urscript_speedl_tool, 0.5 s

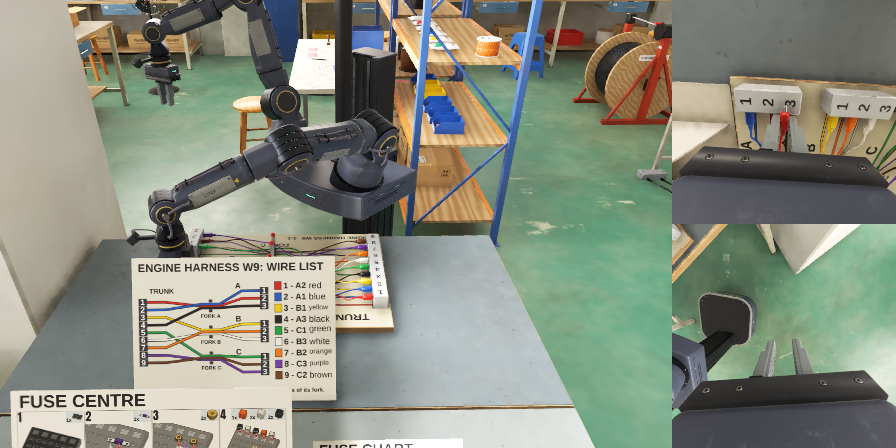R -570 547 1684, 0 100 -1, -87 0 49, 23. L -391 797 1009, 0 100 0, 2 0 100, 12. Base. Camera 878, 0 52 85, 100 0 0

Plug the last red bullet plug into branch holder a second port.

speedl(in_tool([0.000, 0.000, 0.000, 0.00, 0.00, 0.00]), a=5) # right
rq_move(201) # right
speedl(in_tool([-0.049, -0.035, 0.052, 0.00, 0.00, -0.04]), a=5) # left
rq_move(255) # left
set_base([0.000, 0.000, 0.000])
